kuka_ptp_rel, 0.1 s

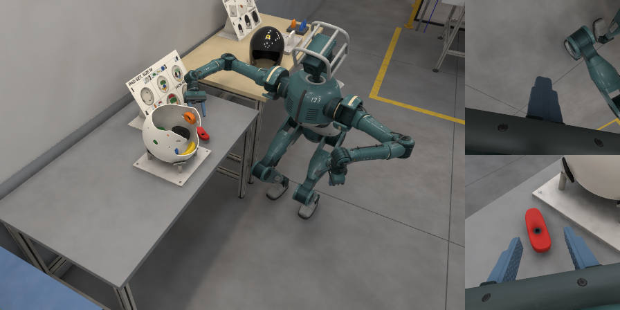R joints 82 94 -77 96 -42 61 -75, 452 -410 97, 50 66 -55, 85 -48 20, 57. L joints 110 65 -103 103 111 -102 -6, 390 323 46, -25 -6 -97, -68 -70 22, 0. Torso joints 147. Base. Camera 1511 579 1151, -60 -43 -68, -61 79 4

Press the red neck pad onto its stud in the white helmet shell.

R: PTP_REL {A1 0.16, A2 -0.01, A3 0.34, A4 -0.07, A5 -0.12, A6 0.38, A7 0.37}
